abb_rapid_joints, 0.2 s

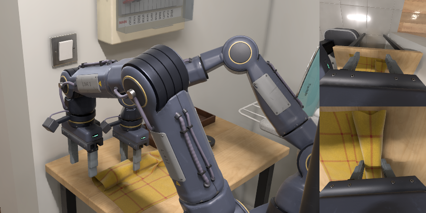R joints -25 55 11 72 -28 68 -43, 509 53 37, 0 0 -100, 100 0 0, 45. L joints -11 18 -10 93 -18 70 -82, 458 252 135, 0 0 -100, 100 -1 0, 70. Torso joints 455. Base. Camera -320 760 722, 65 -64 -42, -69 -72 4
T_ROB_R: MoveAbsJ [-25.4,54.8,11.0,72.1,-28.0,67.8,-43.1], vmax, fine, tool0;
T_ROB_R: g_MoveTo 45.3;
T_ROB_L: MoveAbsJ [-11.4,18.3,-10.3,93.2,-17.9,70.2,-82.4], vmax, fine, tool0;
T_ROB_L: g_MoveTo 69.8;
Set_torso [454.9];
Set_base [0.0,0.0,0.0];

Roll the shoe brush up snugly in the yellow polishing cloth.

T_ROB_R: MoveAbsJ [-25.3,54.9,11.0,72.1,-28.0,67.8,-43.2], vmax, fine, tool0;
T_ROB_R: g_MoveTo 39.3;
